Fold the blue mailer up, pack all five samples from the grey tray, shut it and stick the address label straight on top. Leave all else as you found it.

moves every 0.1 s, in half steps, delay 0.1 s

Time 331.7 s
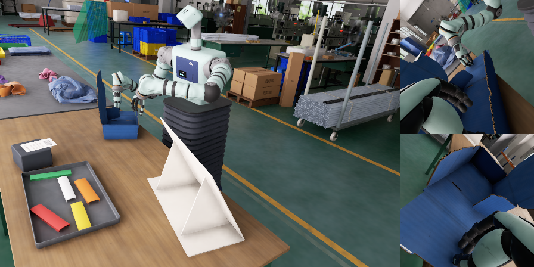C524 R391662674500600501508501400009t512528604i517550605m504549605e430650746 L436633602494600506567508426041t512488604i518434606m504434606e524591570

Rt501501500i500499500m500499500 L515494523508488502500
Rt501509498i500495499m500497499
Rt502515495i500491497m500495498
Rt502515495
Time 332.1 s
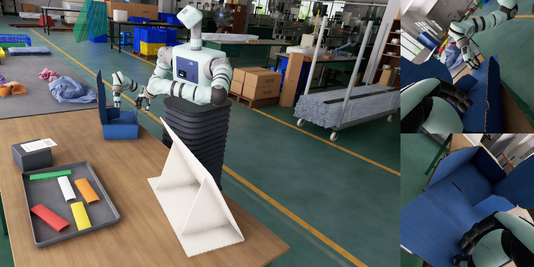C524 R391662674500600501508500400008t512528604i517549605m504549605e430650745 L440632607490599510574514434041t512488604i518434606m504434606e530593570

R499510507t500496502i500501501m500503501
Ri500506502
Ri500507503
Rt500492502i500507502 L497498504
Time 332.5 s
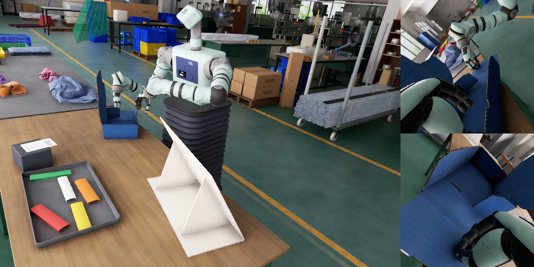C524 R390663674500600500508500400000t513535603i517545604m504547604e430650746 L440632607490599510574514434041t512488604i518434606m504434606e530593570

Rt500491502i500508502m500503501 L495498503
Rt499490502
Rt499490502i501509502
Rt499489503i501509503m500503502
